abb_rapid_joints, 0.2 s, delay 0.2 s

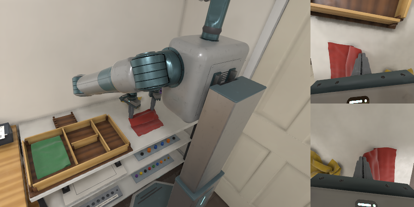R joints 51 37 -85 102 54 -76 -6, 517 -177 58, 4 3 -100, -96 28 -3, 2. L joints 61 18 -101 94 57 -72 10, 514 20 56, 4 -3 -100, 96 27 3, 2. Torso joints 928. Base. Camera -319 550 855, 62 -56 -56, -60 -79 12
T_ROB_R: MoveAbsJ [50.8,37.3,-85.5,102.0,53.5,-75.5,-6.2], vmax, fine, tool0;
T_ROB_R: g_MoveTo 1.8;
T_ROB_L: MoveAbsJ [61.1,18.1,-100.9,94.2,57.5,-71.5,9.7], vmax, fine, tool0;
T_ROB_L: g_MoveTo 2.0;
Set_torso [928.4];
Set_base [0.0,0.0,0.0];

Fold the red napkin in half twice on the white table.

T_ROB_R: MoveAbsJ [50.0,40.7,-87.0,109.6,48.9,-74.0,-8.7], vmax, fine, tool0;
T_ROB_R: g_MoveTo 0.0;
T_ROB_L: MoveAbsJ [61.3,20.6,-103.0,102.3,52.0,-71.1,8.9], vmax, fine, tool0;
T_ROB_L: g_MoveTo 0.0;
Set_base [0.0,0.1,0.0];
